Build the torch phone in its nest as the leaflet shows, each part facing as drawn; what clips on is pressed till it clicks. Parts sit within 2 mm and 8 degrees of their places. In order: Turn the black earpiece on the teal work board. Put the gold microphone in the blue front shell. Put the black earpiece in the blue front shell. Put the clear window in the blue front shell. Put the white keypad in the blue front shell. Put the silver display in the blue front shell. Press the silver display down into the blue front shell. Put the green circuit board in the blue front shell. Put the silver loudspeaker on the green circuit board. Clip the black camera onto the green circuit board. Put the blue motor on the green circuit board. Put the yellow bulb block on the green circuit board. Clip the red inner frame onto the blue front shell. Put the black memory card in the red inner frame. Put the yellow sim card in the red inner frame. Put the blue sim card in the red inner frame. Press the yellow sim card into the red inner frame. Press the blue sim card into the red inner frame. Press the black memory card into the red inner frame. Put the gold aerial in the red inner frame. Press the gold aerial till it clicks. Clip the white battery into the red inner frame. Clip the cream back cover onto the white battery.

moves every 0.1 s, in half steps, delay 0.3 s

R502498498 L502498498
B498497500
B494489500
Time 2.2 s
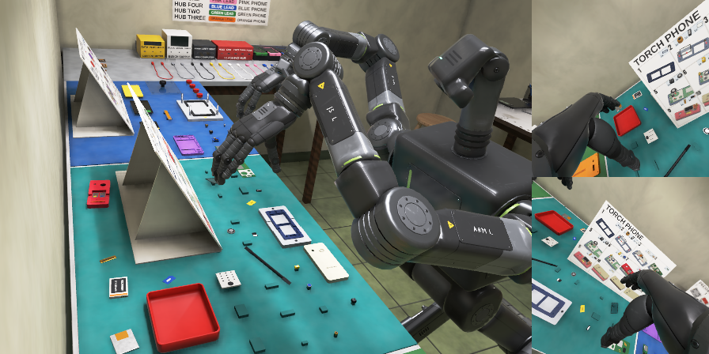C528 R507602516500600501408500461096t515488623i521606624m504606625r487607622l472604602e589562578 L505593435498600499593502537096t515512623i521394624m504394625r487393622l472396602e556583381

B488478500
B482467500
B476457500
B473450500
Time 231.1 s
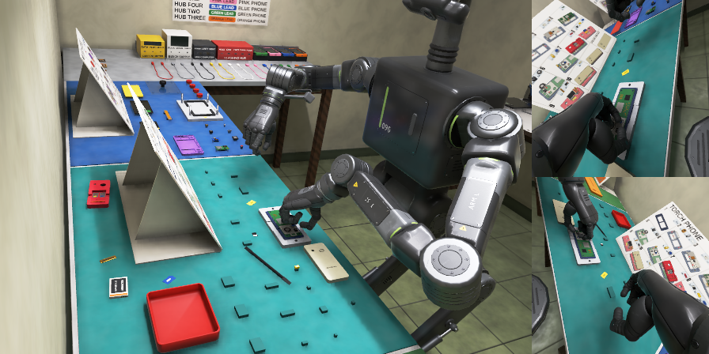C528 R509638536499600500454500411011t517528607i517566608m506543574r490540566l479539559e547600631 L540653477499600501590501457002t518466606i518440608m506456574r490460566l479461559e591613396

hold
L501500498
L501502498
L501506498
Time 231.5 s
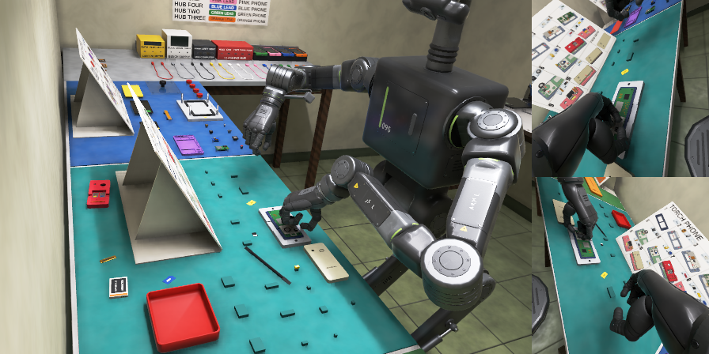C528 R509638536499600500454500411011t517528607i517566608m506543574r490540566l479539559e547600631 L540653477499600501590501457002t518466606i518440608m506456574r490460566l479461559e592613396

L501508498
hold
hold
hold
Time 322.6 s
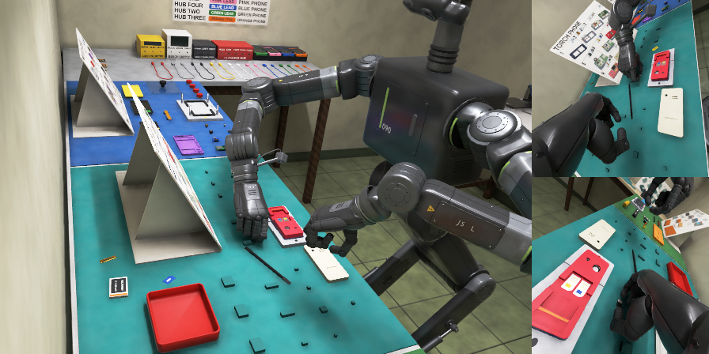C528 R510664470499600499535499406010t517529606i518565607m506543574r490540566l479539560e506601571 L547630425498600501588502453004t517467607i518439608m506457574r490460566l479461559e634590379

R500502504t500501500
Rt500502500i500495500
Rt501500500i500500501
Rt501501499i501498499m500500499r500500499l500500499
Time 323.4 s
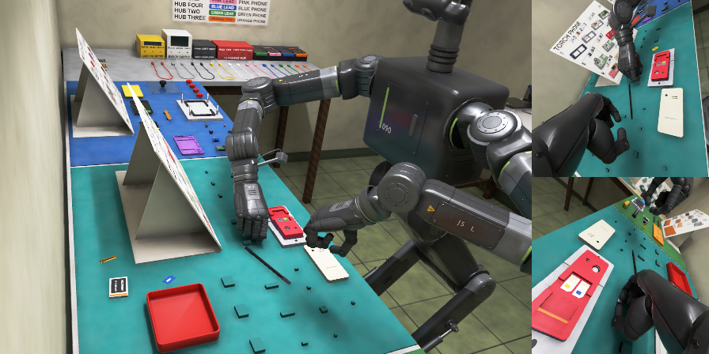C528 R510664469499600499535499406003t518533606i519559607m506543574r490540566l479539559e506601571 L547630425498600501588502453004t517467607i518439608m506457574r490460566l479461559e634590379

R501492503m500500497l500500498
R499490502t500502500i500499500m500500497r500500497l500500498
R499488502t500502500i500498500m500500497r500500497l500501498
R501498503t500500502i500500502m500500506r500500505l500500505
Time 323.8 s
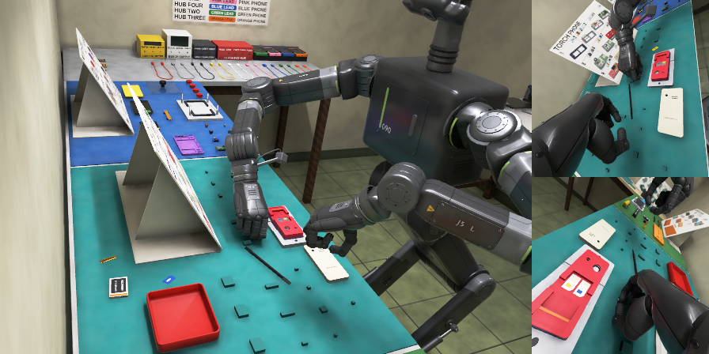C528 R510664470500600499535499406000t518536605i519555606m506544569r490540562l479539556e506601571 L547630425498600501588502453004t517467607i518439608m506457574r490460566l479461559e634590379

Rt500503502i500497502
Ri500497501r500500506
Rt499504500
Rt500500499i500499499
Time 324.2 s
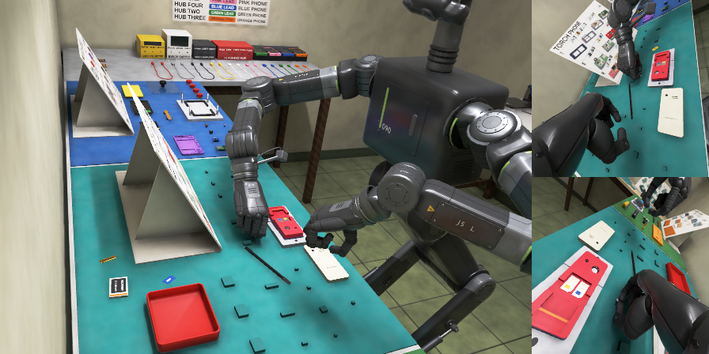C528 R510662470499600499535499406000t518538605i519554607m506543568r490540560l479540555e506600571 L547630425498600501588502453004t517467607i518439608m506457574r490460566l479461559e634590379

Rt500502498i500497498r500500499l500500499
Rt500501499i500499499
R500496500t500496501i499505500r500500499
Rt500492501i499510500r500500501
Rt500491502i499511500l500500501
Rt500493501
Rt500497499
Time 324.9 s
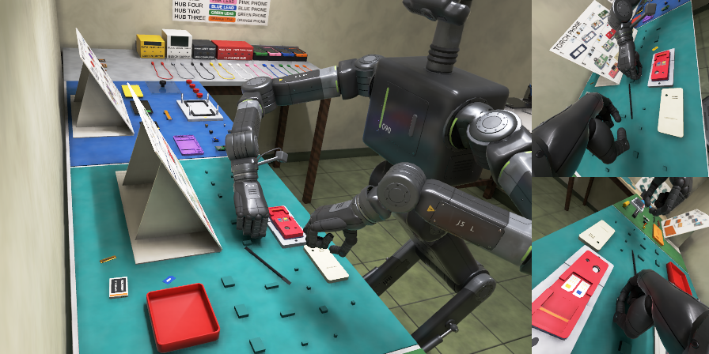C528 R510663470499600499535499406000t517539606i519553608m506543574r490540565l479539559e506600571 L547630425498600501588502453004t517467607i518439608m506457574r490460566l479461559e634590379

hold
Rt500500499
hold
R502498501
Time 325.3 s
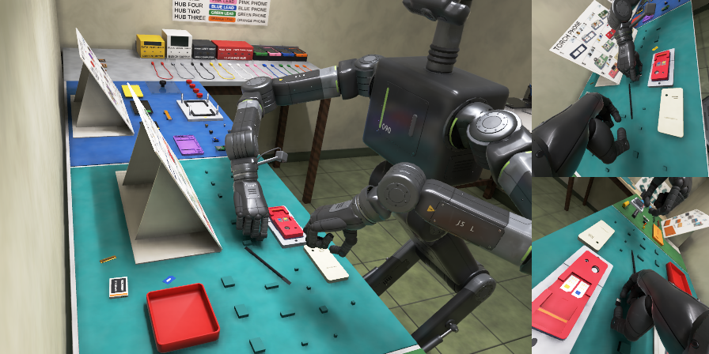C528 R510663470499600499535499406008t517531608i518563608m506544574r490540566l479539560e506600571 L547630425498600501588502453004t517467607i518439608m506457574r490460566l479461559e634590379

R504500500
R505502498
R504504500
R502504501
hold
R499502502
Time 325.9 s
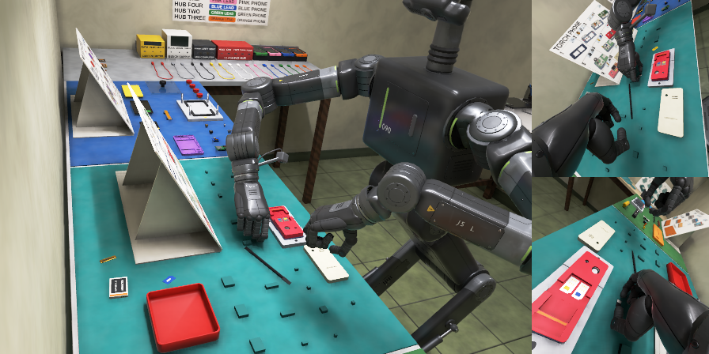C528 R511663469499600499535499406008t517530606i518564608m506544574r490540566l479539560e506601570 L547630425498600501588502453004t517467607i518439608m506457574r490460566l479461559e634590379

hold
Ri499500501
R501500503
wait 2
Rt500504500i500497501
Rt500505500i500495500
hold
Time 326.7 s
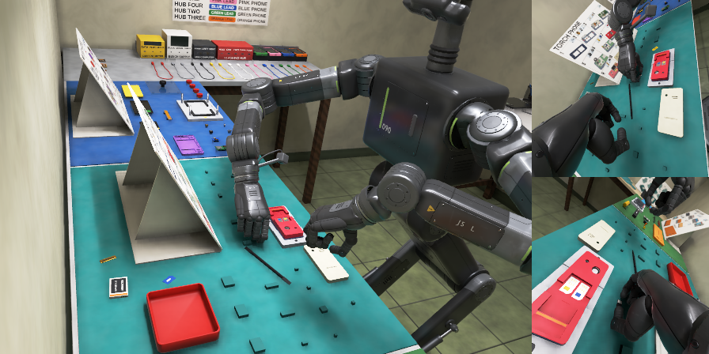C528 R511664469499600499535499406008t517530606i518563607m506544574r490540566l479539560e506601570 L547630425498600501588502453004t517467607i518439608m506457574r490460566l479461559e634590379

Ri501495500
Rt500498500i500499500
Rt500498499m500500499r500500499l500500499
Rm500500498r500500498l500500498
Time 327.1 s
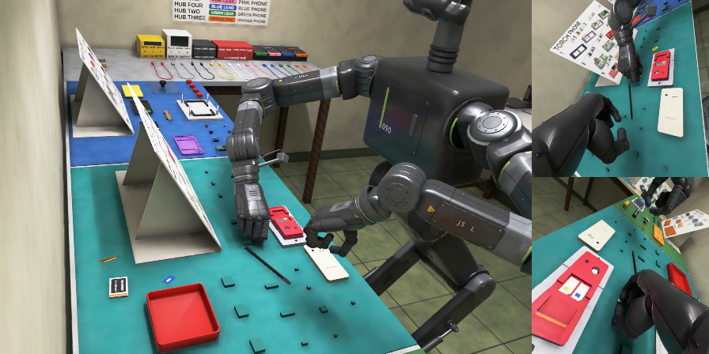C528 R511664469499600499535499406002t517534607i518560608m506544574r490540566l479539560e506601570 L547630425498600501588502453004t517467607i518439608m506457574r490460566l479461559e634590379

hold
Rt500501500i500499500r500500498l500500498
Rm500500499
R501498503
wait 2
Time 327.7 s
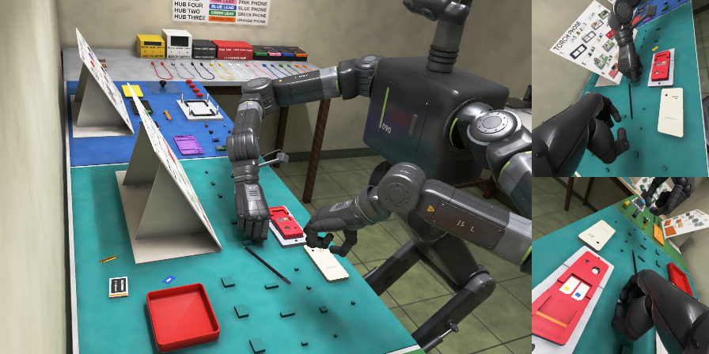C528 R511664469499600499535499406004t517532606i518559607m507544572r490540564l479539558e506601570 L547630425498600501588502453004t517467607i518439608m506457574r490460566l479461559e634590379

hold
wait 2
R499498502
R499496502
hold
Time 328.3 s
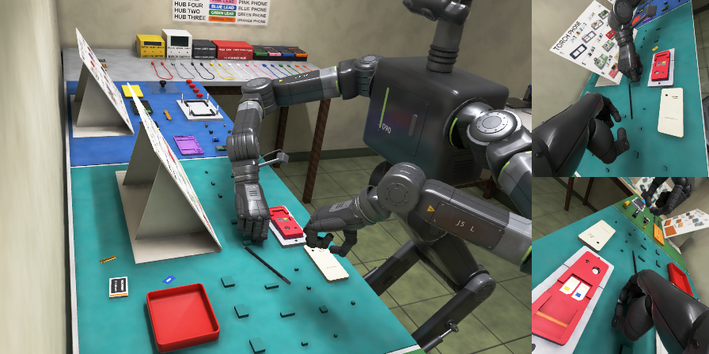C528 R511664469499600499535499406003t517533606i518558607m507544571r490540563l479539557e506601570 L547630425498600501588502453004t517467607i518439608m506457574r490460566l479461559e634590379

hold
R501496503t500501500i500499500
R501494503t500502501i500499501m500500503r500500503l500500502
R501494503t500505501i500496501
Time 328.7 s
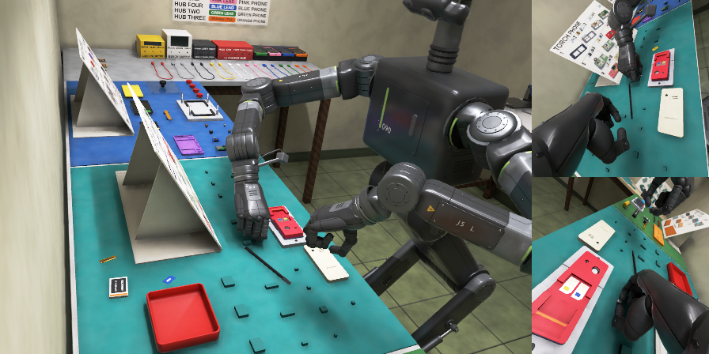C528 R511663469499600499535499406002t517533606i518558607m507544571r490540563l479539557e506601570 L547630425498600501588502453004t517467607i518439608m506457574r490460566l479461559e634590379

R501494503t500505500i500496500l500500502
R501498503i501495500
Rt500502500i500496500
Rt500503500i500497500
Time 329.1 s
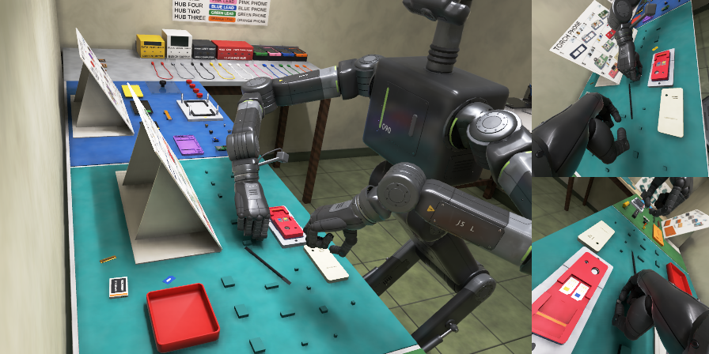C528 R511663469499600499535499406000t517535607i518557608m507543573r490540566l479539559e506601570 L547630425498600501588502453004t517467607i518439608m506457574r490460566l479461559e634590379

Rt500503500
Rt500500499
Rt500500499i500498499r500500499
Rt500497499i500502499
R499500502t500494500i499508499
